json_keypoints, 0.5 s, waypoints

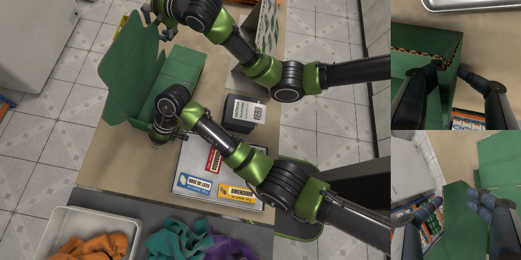R 815 -298 205, 43 -25 -87, -85 22 -48, 39, tips 0 -31 145, 12 26 146, -12 25 146. L 733 -4 31, 21 -19 -96, 10 98 -18, 3, tips 0 8 140, 12 -12 145, -12 -12 145. Base. Camera 590 201 727, 3 -34 -94, -97 -24 5
{"right": {"points": [763.3, -268.7, 309.9, 839.9, -304.6, 219.7, 789.3, -291.7, 191.2], "thumb": [0.0, -31.1, 145.4], "index": [11.5, 25.6, 146.3], "middle": [-11.5, 25.1, 146.4]}, "left": {"points": [707.6, 19.4, 146.0, 734.2, 7.5, 29.0, 732.0, -14.8, 33.0], "thumb": [0.0, 7.9, 140.1], "index": [11.5, -11.6, 144.6], "middle": [-11.5, -12.3, 144.7]}, "base": [0.0, 0.0, 0.000]}

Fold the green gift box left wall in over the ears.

{"right": {"points": [767.1, -248.3, 310.3, 835.4, -276.7, 213.1, 795.3, -267.0, 192.9], "thumb": [0.0, -25.6, 145.1], "index": [11.5, 24.4, 146.7], "middle": [-11.5, 24.4, 146.9]}, "left": {"points": [709.9, 87.7, 144.2, 735.5, 74.5, 27.2, 733.2, 54.5, 30.8], "thumb": [0.0, -9.9, 130.1], "index": [11.5, 6.4, 136.2], "middle": [-11.5, 5.8, 136.7]}, "base": [-0.1, 0.0, 0.000]}
